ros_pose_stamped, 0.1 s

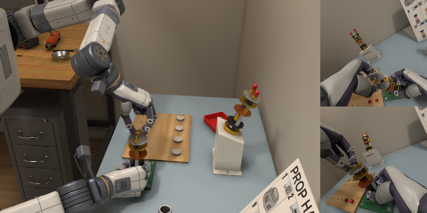R 539 -107 864, 5 93 -36, 99 -1 12, 8, tips 22 30 124, 17 63 125, 6 43 72, -10 40 65, -21 39 58. L 539 -82 966, 3 -1 -100, -97 -23 -3, 16, tips 15 -32 125, 24 -62 125, 6 -63 125, -10 -41 65, -21 -39 60. Base. Camera 677 -841 1475, -9 86 -50, 99 11 1
right_pose: {position: {x: 0.5390, y: -0.1068, z: 0.8642}, orientation: {x: -0.560, y: -0.603, z: -0.437, w: 0.362}}
right_gripper: {position: 0.0078}
right_thumb: {thumb_x: 0.0217, thumb_y: 0.0304, thumb_z: 0.1238}
right_index: {index_x: 0.0170, index_y: 0.0629, index_z: 0.1250}
right_middle: {middle_x: 0.0058, middle_y: 0.0434, middle_z: 0.0721}
right_ring: {ring_x: -0.0101, ring_y: 0.0401, ring_z: 0.0645}
right_little: {little_x: -0.0211, little_y: 0.0389, little_z: 0.0581}
left_pose: {position: {x: 0.5391, y: -0.0824, z: 0.9663}, orientation: {x: -0.785, y: 0.620, z: -0.014, w: 0.006}}
left_gripper: {position: 0.0155}
left_thumb: {thumb_x: 0.0146, thumb_y: -0.0316, thumb_z: 0.1247}
left_index: {index_x: 0.0239, index_y: -0.0617, index_z: 0.1254}
left_middle: {middle_x: 0.0059, middle_y: -0.0626, middle_z: 0.1252}
left_ring: {ring_x: -0.0102, ring_y: -0.0413, ring_z: 0.0649}
left_little: {little_x: -0.0211, little_y: -0.0391, little_z: 0.0595}
base: {forward: 0.0000, left: 0.0000, turn_left: 0.000}

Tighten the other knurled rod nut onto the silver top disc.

right_pose: {position: {x: 0.5385, y: -0.1064, z: 0.8509}, orientation: {x: -0.566, y: -0.604, z: -0.426, w: 0.364}}
right_gripper: {position: 0.0083}
right_thumb: {thumb_x: 0.0148, thumb_y: 0.0296, thumb_z: 0.1239}
right_index: {index_x: 0.0150, index_y: 0.0634, index_z: 0.1251}
right_middle: {middle_x: 0.0062, middle_y: 0.0434, middle_z: 0.0719}
right_ring: {ring_x: -0.0103, ring_y: 0.0402, ring_z: 0.0643}
right_little: {little_x: -0.0210, little_y: 0.0393, little_z: 0.0576}
left_pose: {position: {x: 0.5409, y: -0.0829, z: 0.9627}, orientation: {x: -0.885, y: 0.466, z: -0.008, w: 0.007}}
left_gripper: {position: 0.0058}
left_thumb: {thumb_x: 0.0146, thumb_y: -0.0376, thumb_z: 0.1247}
left_index: {index_x: 0.0239, index_y: -0.0567, index_z: 0.1254}
left_middle: {middle_x: 0.0059, middle_y: -0.0576, middle_z: 0.1252}
left_ring: {ring_x: -0.0102, ring_y: -0.0403, ring_z: 0.0657}
left_little: {little_x: -0.0210, little_y: -0.0393, little_z: 0.0591}
base: {forward: -0.0001, left: 0.0000, turn_left: 0.000}
